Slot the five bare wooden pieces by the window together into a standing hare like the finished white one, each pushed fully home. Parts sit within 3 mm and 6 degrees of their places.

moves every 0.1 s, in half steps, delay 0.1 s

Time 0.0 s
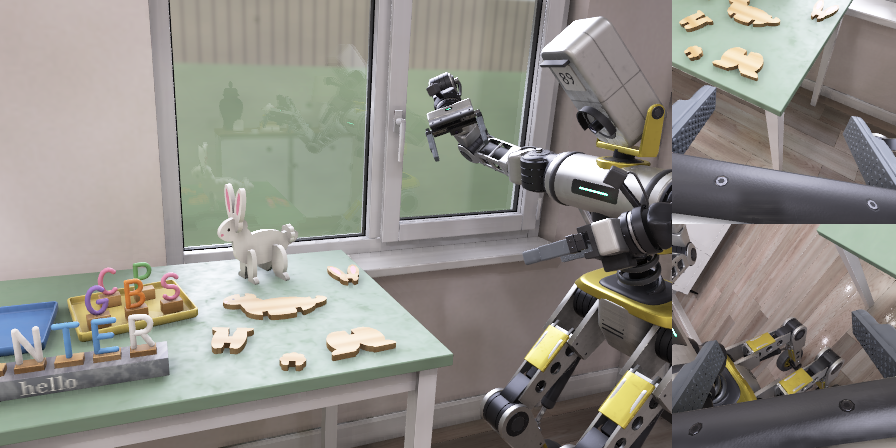C516 R576546568511566426410538520110e606554653 L584571449437549560575518564110e666598416

hold
R500496500 L500496500
R500482500e500482500 L500484500e500482500
R500466500e502464501 L500468500e502466501
R500456500e498458499 L500454500e498456499
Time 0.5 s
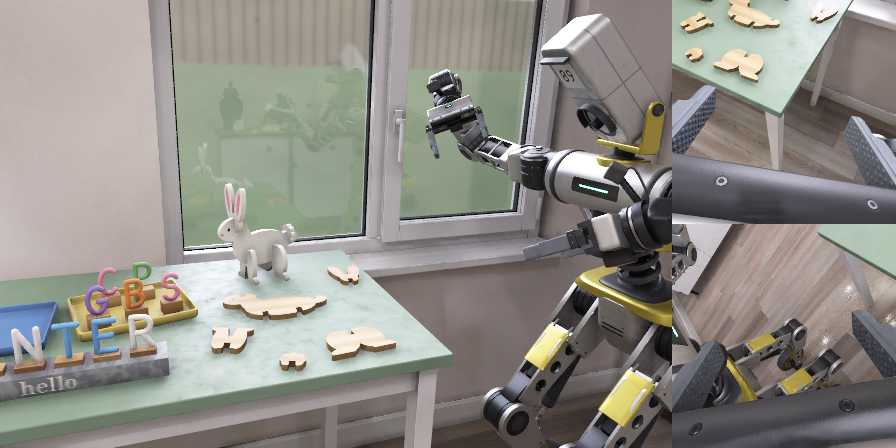C516 R576543568511566426410538520110e606553652 L584568449437549560575518564110e666596416

R500448500e486462496 L500446500e495452497
R500450500e490462497 L500450500e497454497
R500460500e500460500 L500462500e500460500
R500464500e504460501 L500464500e502464501
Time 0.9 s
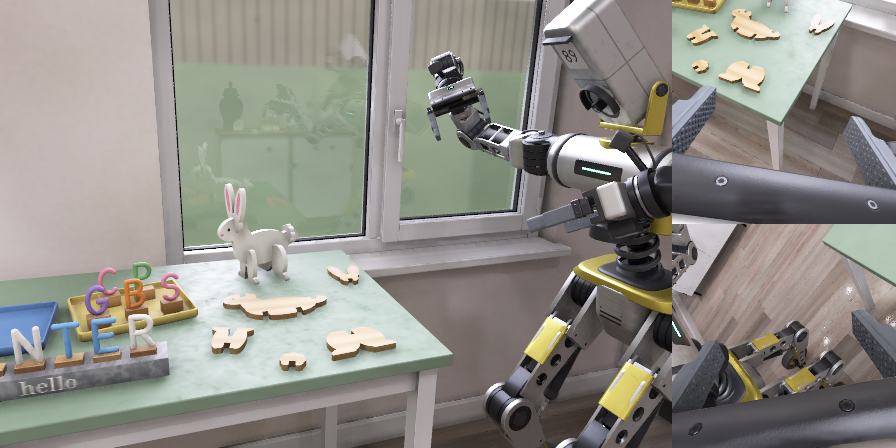C516 R576532568511566426410538520110e604544652 L584557449437549560575518564110e666586415

R500464500e502462501 L500462500e500464500
R500464500e500464500 L500464500e500464500
R500470500e508462502 L500472500e503468503
Re515468506 L500486500e507480504
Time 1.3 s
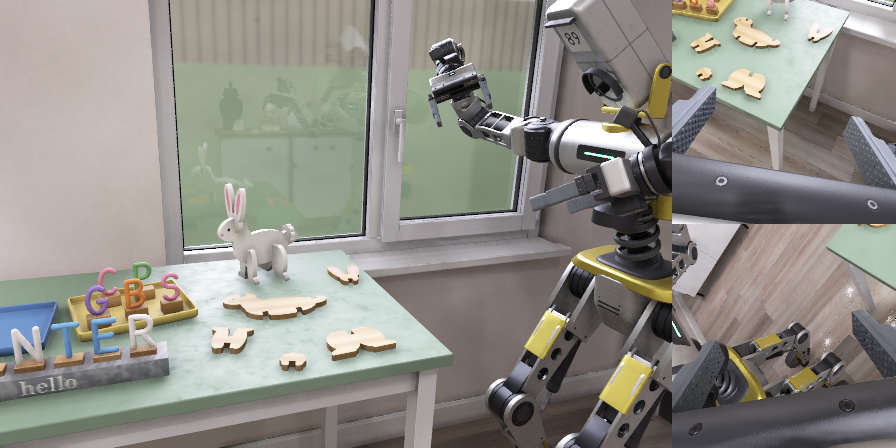C516 R576524568511566426410538520110e605535652 L584549449437549560575518564110e666577415

R500496500
R500500500
hold
hold
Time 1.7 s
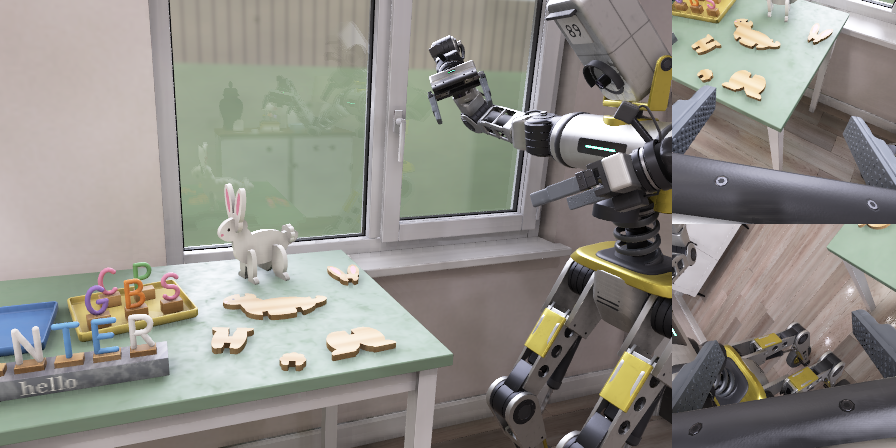C516 R576524568511566426410538520110e607531653 L584548449437549560575518564110e667575416

hold
B506500503
B518500508
B533500514
B545501520
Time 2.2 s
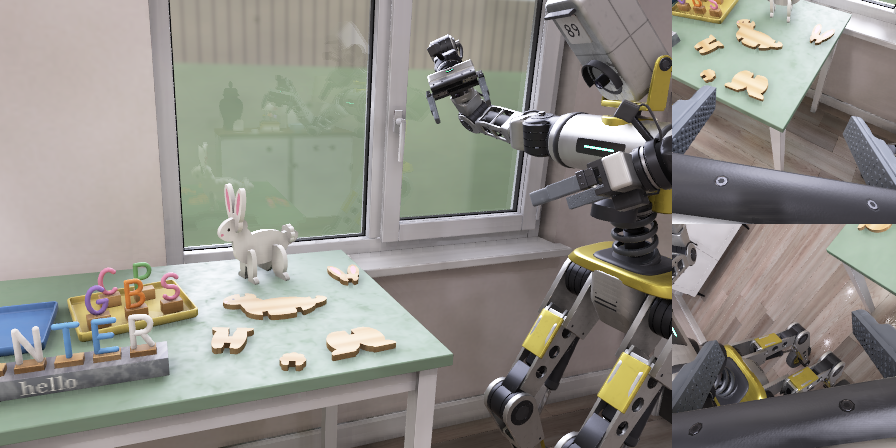C516 R573523566512566426409538519110e602531651 L582548447436549559574519565110e665575415

B553501524
R499500498 B557501525
L501500498 B557501525
B552502523
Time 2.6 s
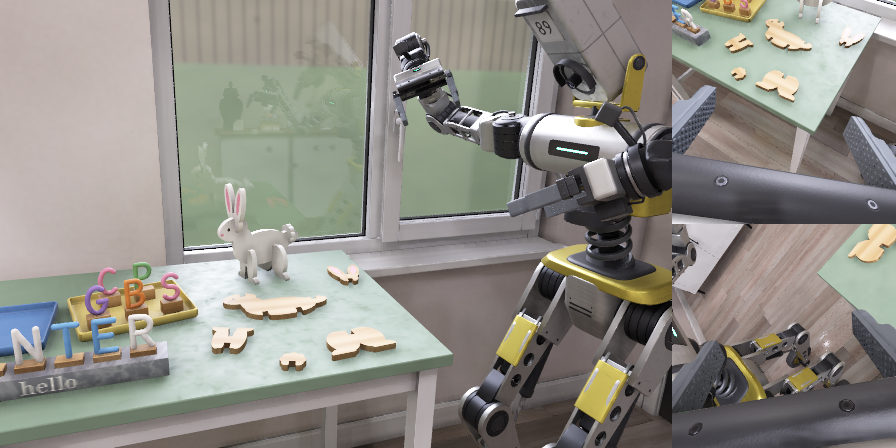C516 R550523550517566427408538513110e574531637 L568548432432549554569518570110e653575406

B542501519
L501498502 B530501514
B516500508
hold
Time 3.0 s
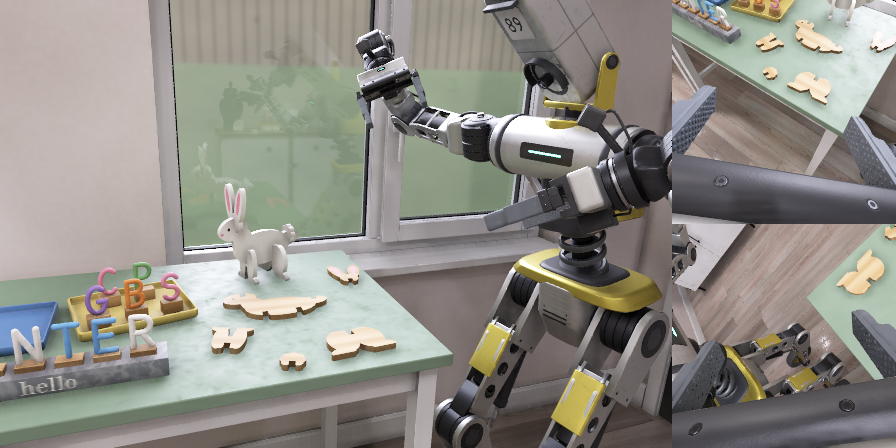C516 R531524535522566428408538507110e550531623 L556548418429550550565518574110e643575397

hold
hold
hold
hold
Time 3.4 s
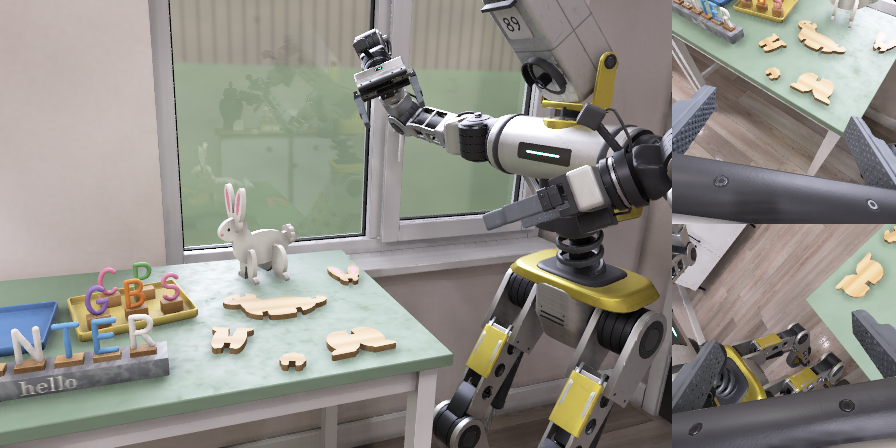C516 R531523534522566428408538507110e549531622 L556548418429549550565518574110e643575397

hold
L491508510506496491500
L480516522511490480500
L465528538519484468500
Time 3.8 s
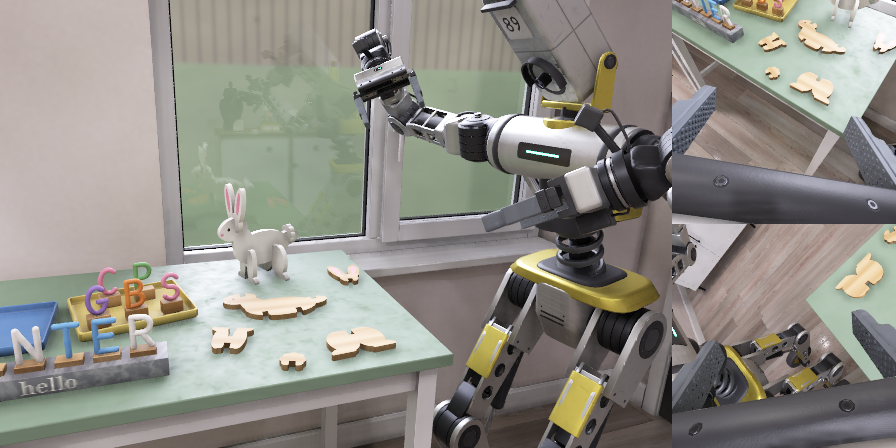C516 R531523534522566428408538507110e549531622 L555549418430550550564515575110e642575396

L455540552524478457500
L451548561522474448500
L451552568518472447495e415492509
L450556572514470448500
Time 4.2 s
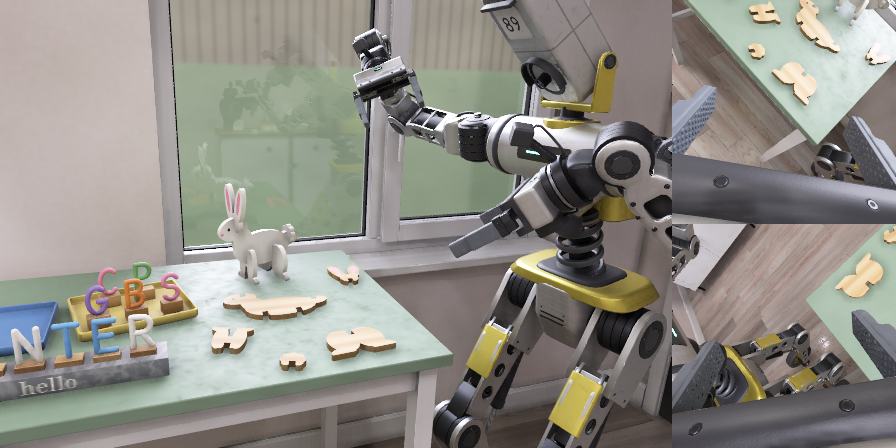C516 R531523534522566428408538507110e549531622 L546557429440564549551484584110e631572395

L451560576507470448500
L453564577500470452500
L455568577495468457500
L455572575489466462500
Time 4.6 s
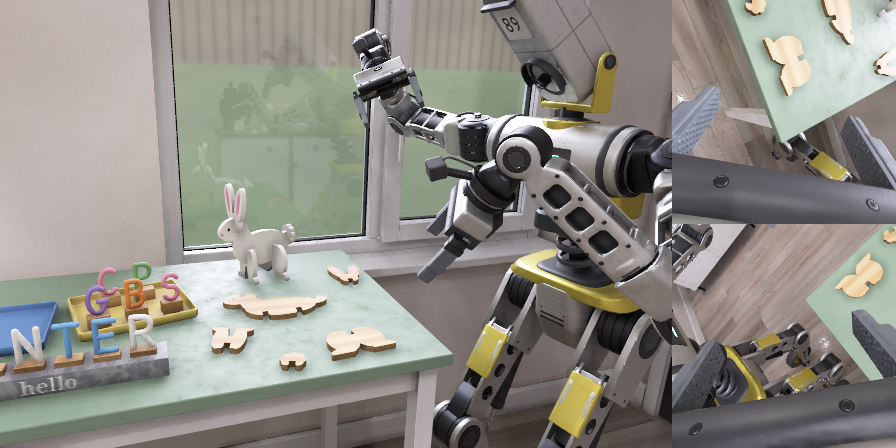C516 R531523534522566428408538507110e549531622 L535571446458581541520464591105e610570401

L455574575481466468500
L456578571477468477500e423504571
L455582569473468485500
L453584562470468496500
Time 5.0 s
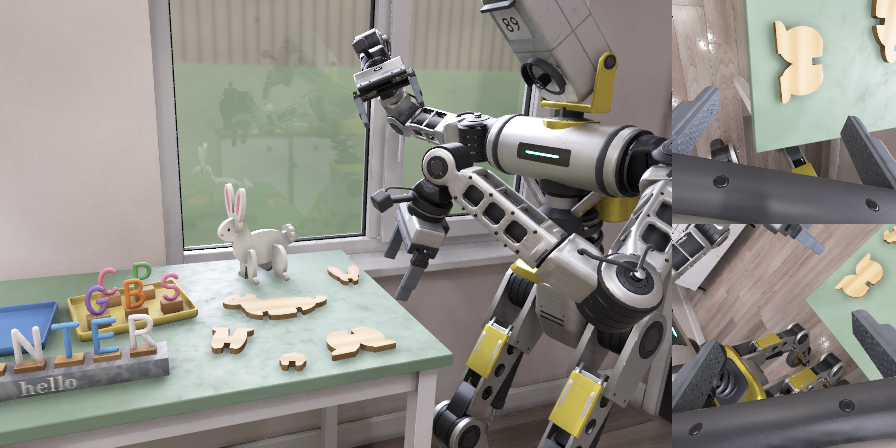C516 R531523534522566428408538507110e549531622 L525587463472594521488475596105e592570414

L452584556469468506500
L455574546474474514500
L462562535479482515500e476498543
L472546521486488513500e485494525
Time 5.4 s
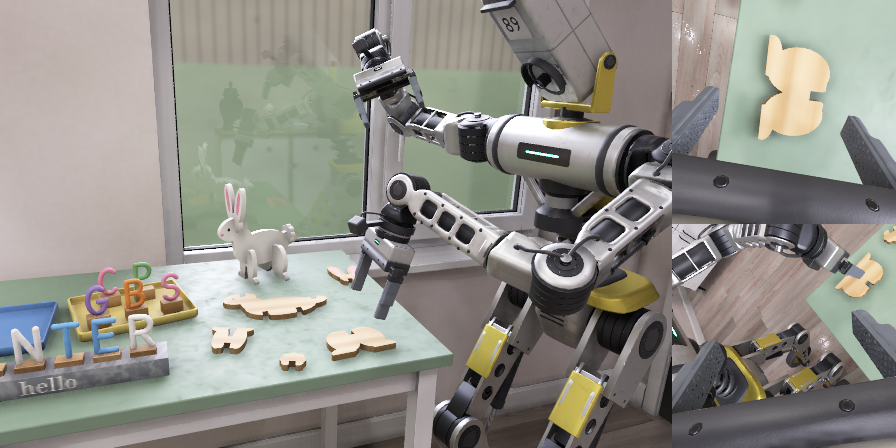C516 R531523534522566428408538507110e549531622 L515605475469595493466496594105e582572430

L481528509493492511500
L491514504498496506500
L498504501
hold
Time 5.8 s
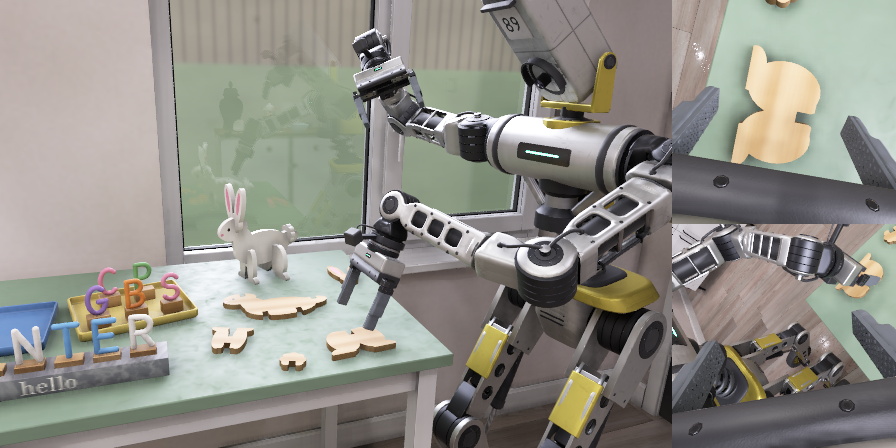C516 R531523534522566428408538507110e549531622 L510612478463591483460500591105e579572435

hold
hold
L491524496
L483546493
L480554491
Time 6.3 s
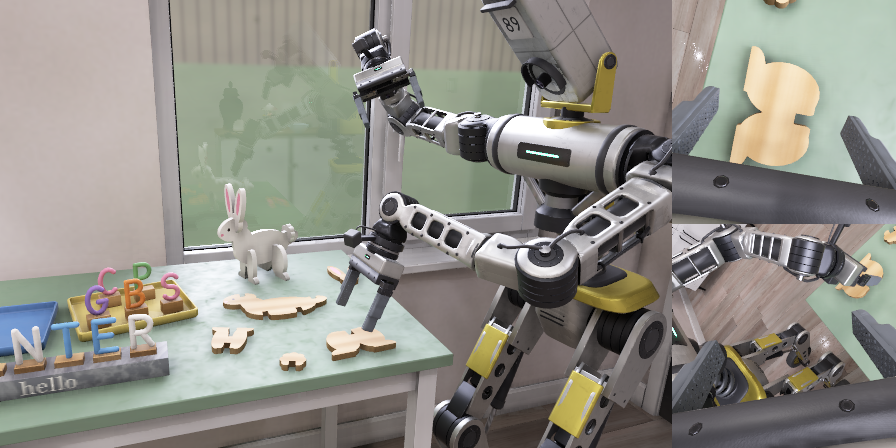C516 R531523534522566428408538507110e549531622 L509615478463591484460500592105e579572435

L480552491
L485540494
L491522496
L496508499
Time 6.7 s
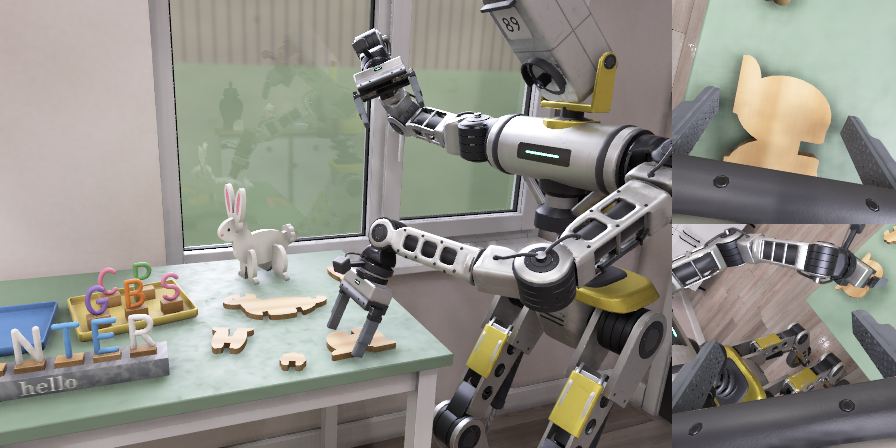C516 R531523534522566428408538507110e549531622 L505625476463592484460500591105e580575438

hold
hold
L500500500499500502461
hold
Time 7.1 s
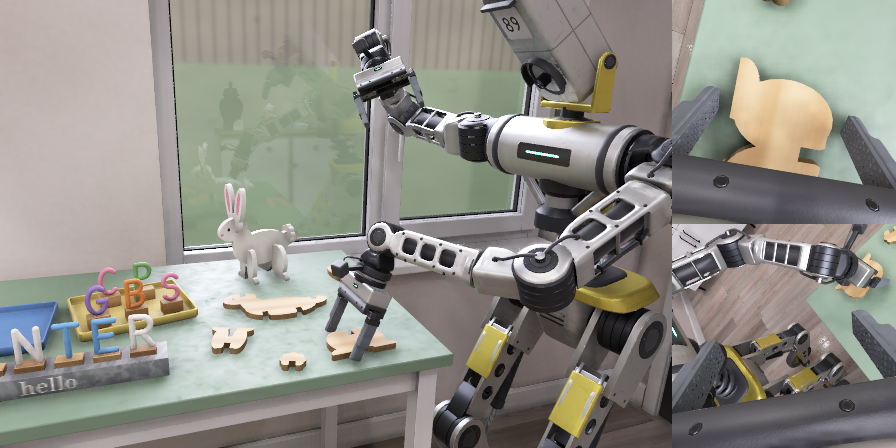C516 R531523534522566428408538507110e549531622 L505626476463591484460500592105e580575438

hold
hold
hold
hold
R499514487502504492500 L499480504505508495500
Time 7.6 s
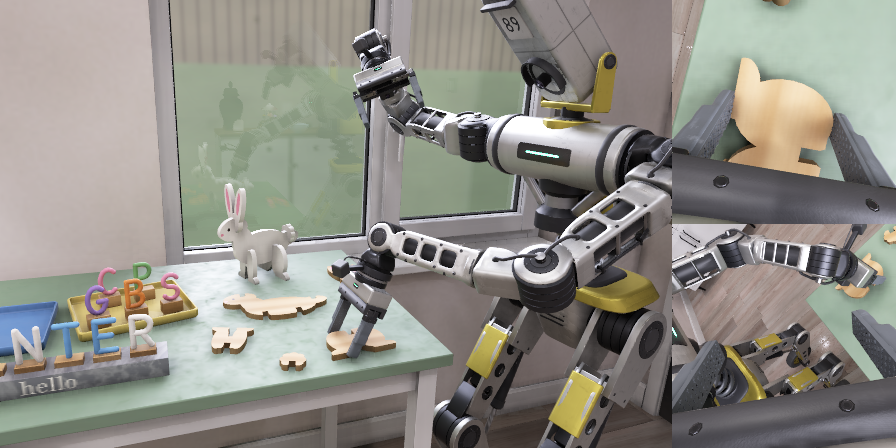C516 R531523534522566428408538507110e549531622 L505627476462591484460500592081e580575438

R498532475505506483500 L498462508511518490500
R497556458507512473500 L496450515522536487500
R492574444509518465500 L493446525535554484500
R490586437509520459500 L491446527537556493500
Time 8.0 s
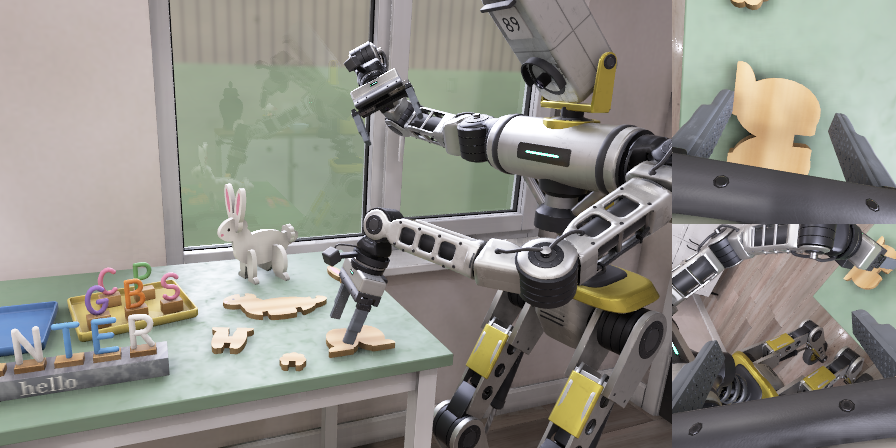C516 R530533527527565429416552515110e547532621 L504618479468595503479490597082e579572435

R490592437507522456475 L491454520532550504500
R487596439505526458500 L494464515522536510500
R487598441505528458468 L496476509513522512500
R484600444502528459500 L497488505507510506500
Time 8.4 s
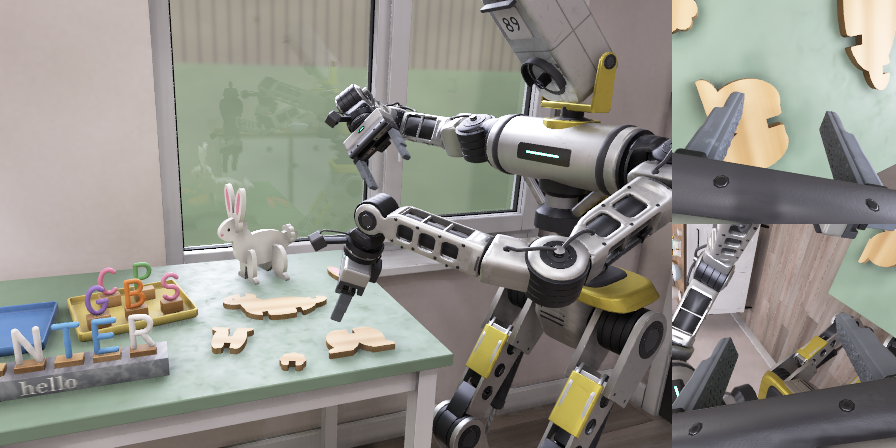C516 R528553513535558427441575531070e540535617 L503609483472590532512470595066e580570430

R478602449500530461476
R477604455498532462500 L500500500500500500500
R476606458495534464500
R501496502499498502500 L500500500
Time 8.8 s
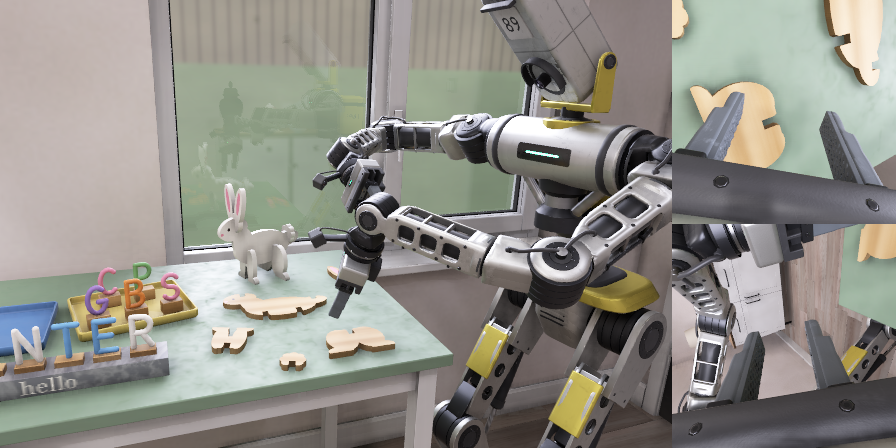C516 R523576502534547418475588540036e535543613 L502608483471589535515468594066e581570430

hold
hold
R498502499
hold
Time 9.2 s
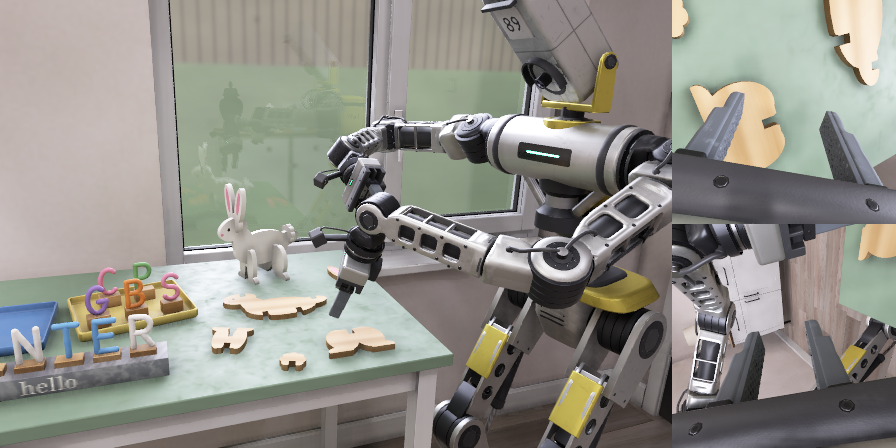C516 R524573503535548420470587539036e535543613 L502608483471589535515468594066e581570430

hold
R497502505504496507500 L510496501497492497500
R489508512510490517500 L522492502491480496519
R482516520519480532500 L543502501481466495500
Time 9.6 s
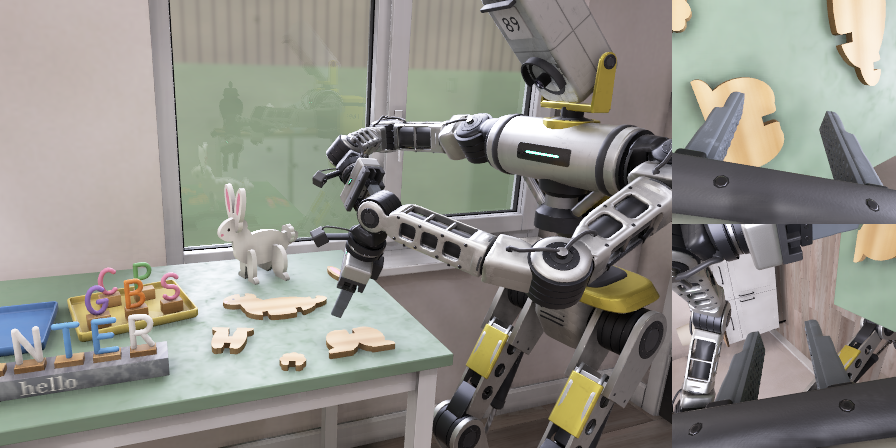C516 R524573504535552422465585541036e534543613 L504607483471590532510470595066e581570430

R475522531525470546500 L566516501470454494537
R468526537531464556500 L572522500467454500500
R465528540536460561500 L568520501467460508500
R461526539537458564500 L549516501475472510500
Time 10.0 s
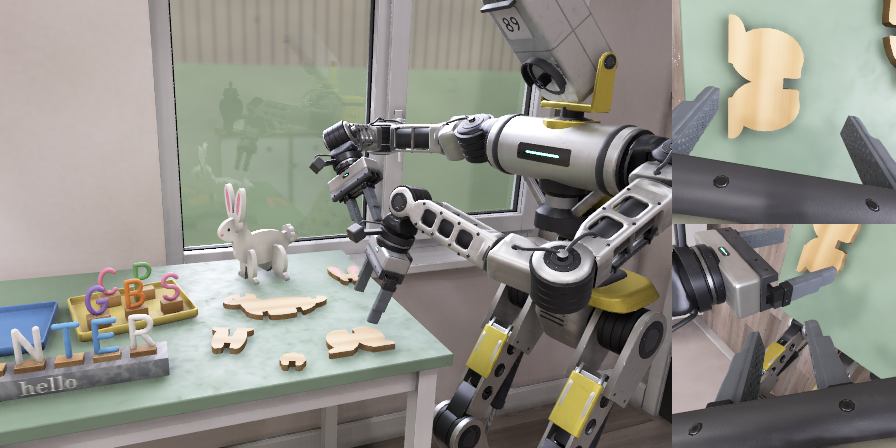C516 R518578511527578443429556542036e531545609 L517610483466594501479491597105e582571428

R461524539537458565500 L529514499485482509500
R461522539537458564500 L513512499493492504500e498498501
R462520535537460564500
R465516530533464556500 L500500500
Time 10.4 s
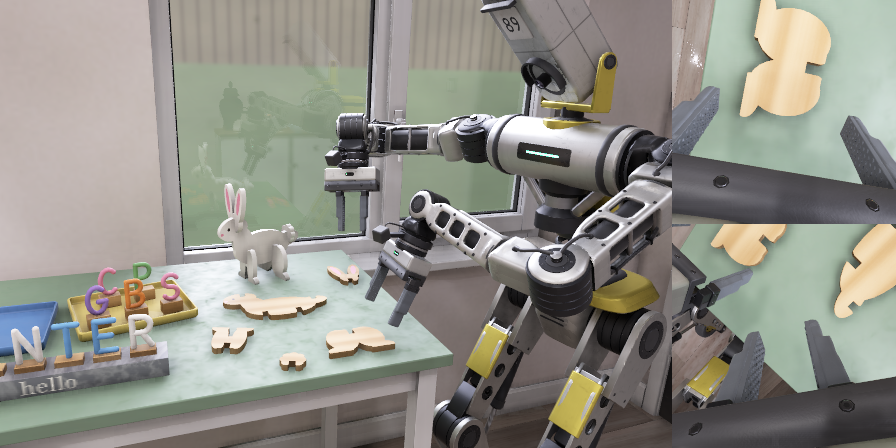C516 R509583520497596472403503522036e526546604 L523613483461591487468500595105e582573430

R471510525527470546500
R479506517518478534500
R487504511513486522500
R492502506507494512500
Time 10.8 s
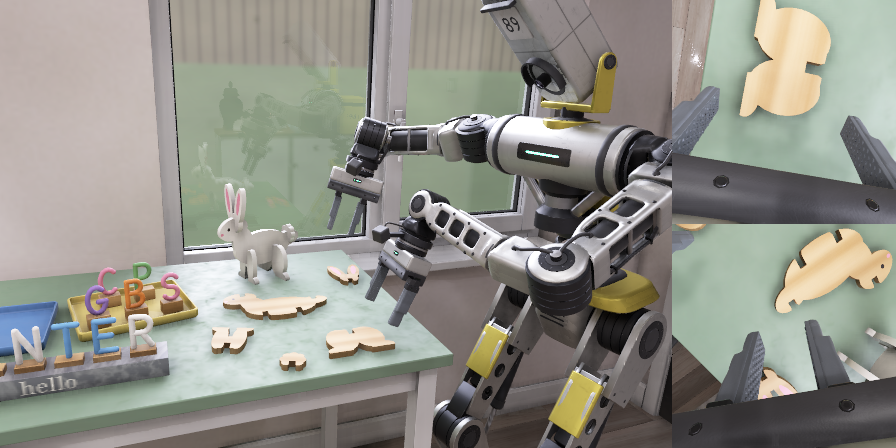C516 R503585524470594486405470500036e525546603 L523613484461591488468500595105e582572430

hold
R500500500500500500500
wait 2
L495516497498498499500
L487538495
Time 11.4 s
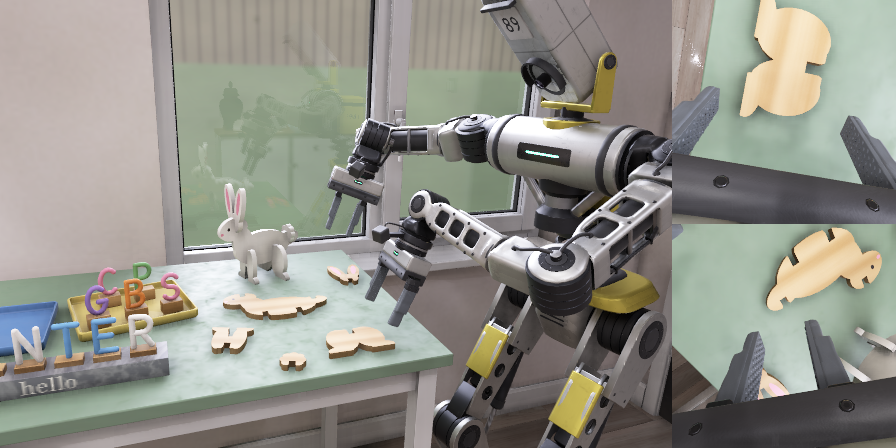C516 R502586525467594488406467498036e525546603 L523613484461591488468500595105e582572430

L481552495500498500500
L477554492
L483542493
L490526497
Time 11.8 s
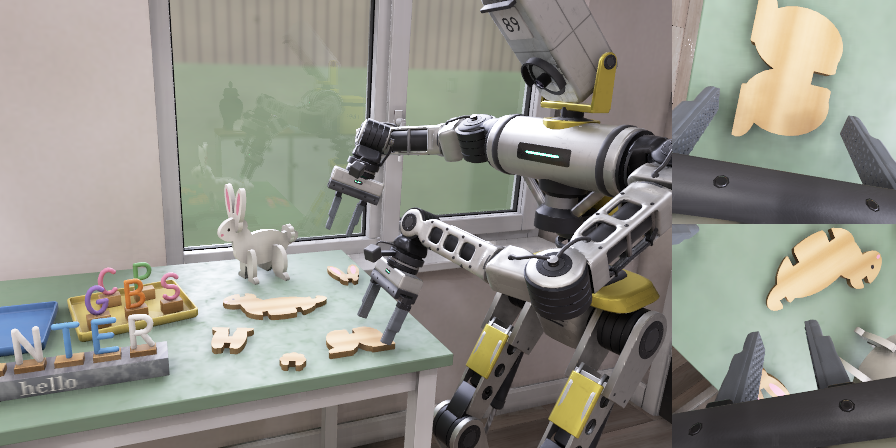C516 R502585525467594488406467498036e525546603 L519623482462591486467500594105e583575431

L496512499
L498504499
hold
L500500500500500500461
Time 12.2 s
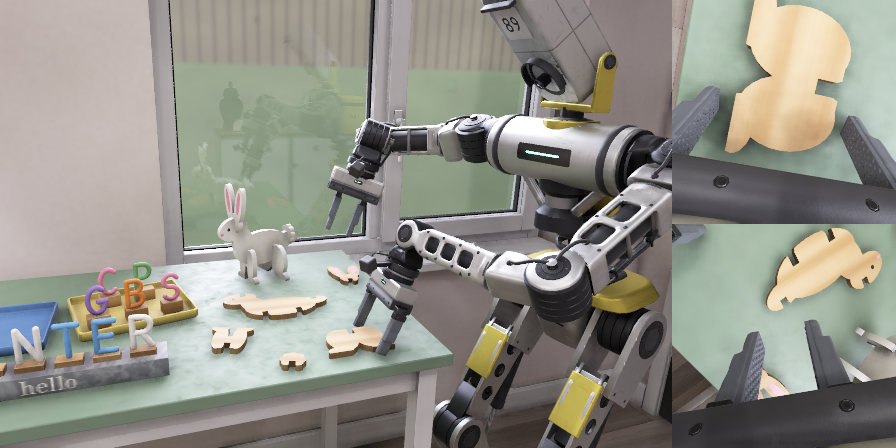C516 R502585525467594488406467498036e525546603 L518626481462591486467500594105e583576432

hold
hold
hold
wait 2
R500504494494486500500 L498486501501508496500
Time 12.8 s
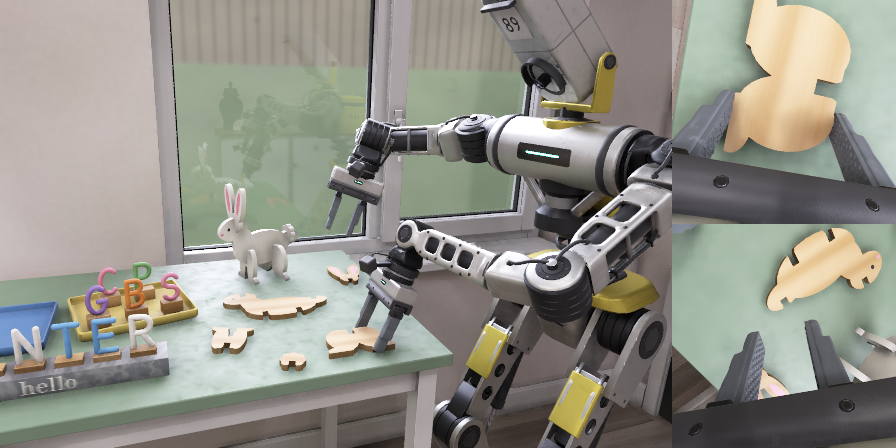C516 R502585525467594488406467498036e525546603 L518626481462591486467500594081e583576432

R500510485486468498500 L496470501502520492500
R502516476475450500500 L492456500505536487500
R505518466464436503500 L490446499508548484500
R506518462456434509500 L488446499513556483500
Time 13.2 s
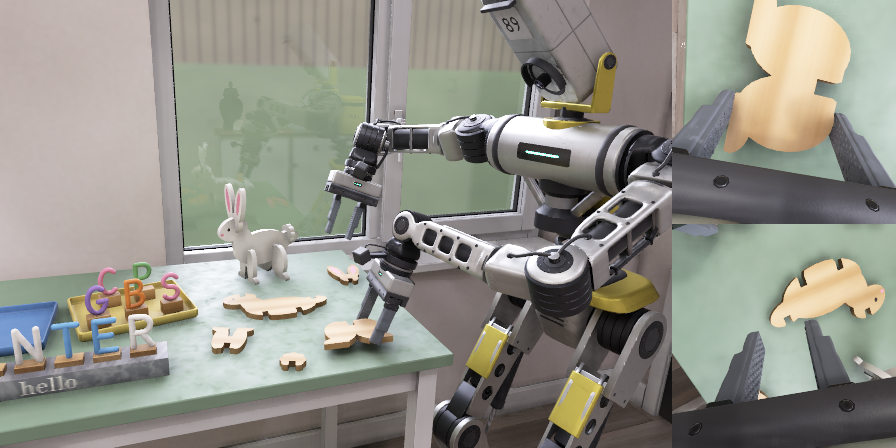C516 R502588521472592471408466480036e530544608 L517621482466594494482500598081e582572430

R508516463450440516500 L488450499517558482500
R507512467453454523500 L486454498518552486500
R505508472460470527500 L488460499517544492500
R506508477464478526500 L490466497516540496500
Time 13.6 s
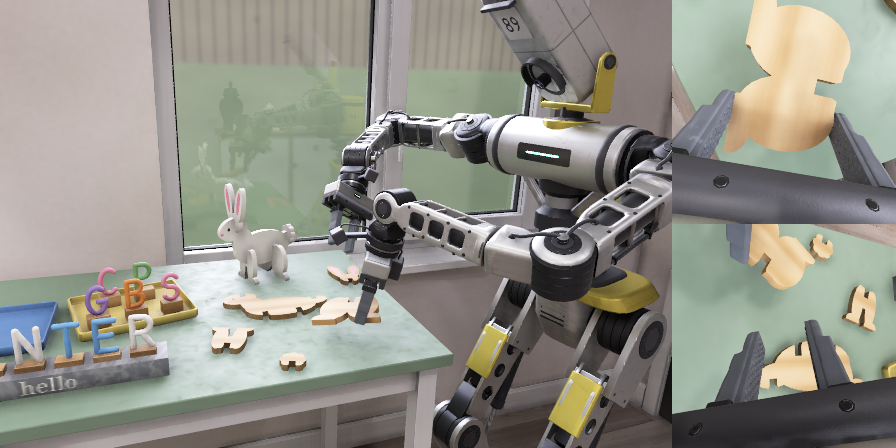C516 R504591513484572433428445458036e539539616 L514609481480597517523488597081e580564426

R505506481469482525500 L490468497515534498500
R503504488478492521500 L492478498511522499500
R502504492488498515500 L496488499506512502500
R504502493493500513500 L498494499503508503500
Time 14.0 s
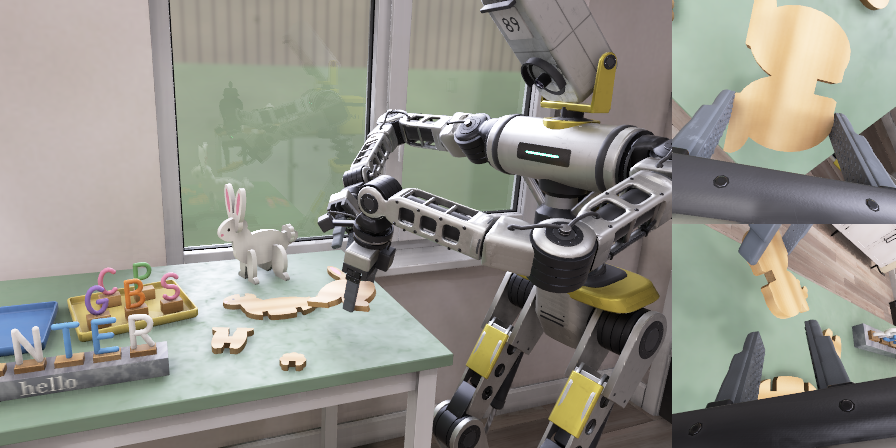C516 R505593509482552416445424465036e541538618 L512603481489594531545477586081e579562426

R502502492493500513500 L496494499504508501500
R502504492491500512500 L496492499504508501500
R506502491489498512500 L498490499504508501500
R506500491491498512500 L496492499504508501500
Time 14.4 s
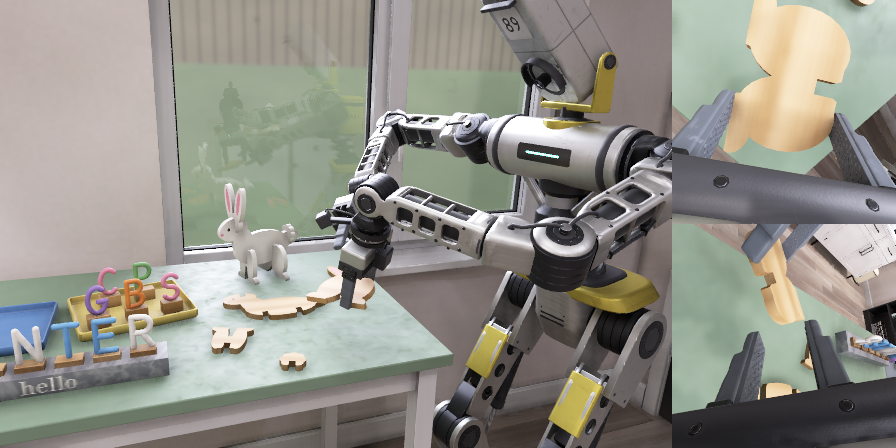C516 R505593508478544413453417470036e540539617 L512601481490593535551475582081e579561426

R502504494493502513500 L496492499506508502500
R499506496492502514500 L498492499506508502500
R504504486491504520500 L496492499506510502500
R504506476491508527500 L494490498507514504500
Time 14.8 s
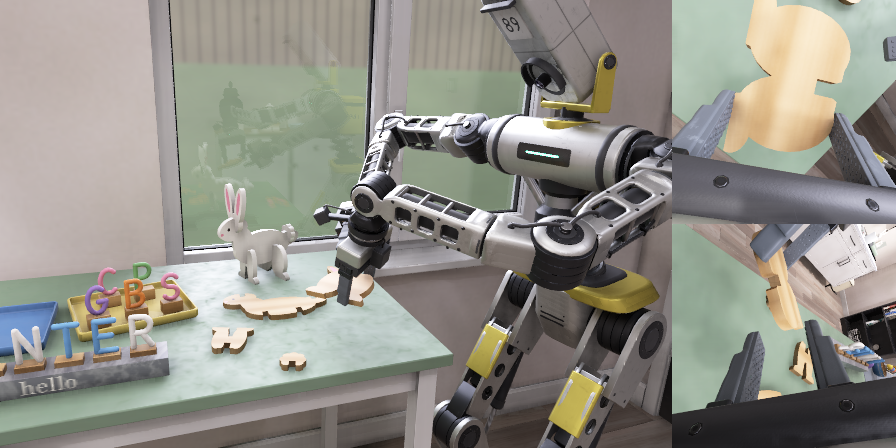C516 R506594506474537411460412475036e540541617 L511600481491592538556473578081e579561426

R498512475494508523500 L496492499505510503500
R493510473498504514500 L498496499502504501500
R493506480
R498502493499500502500
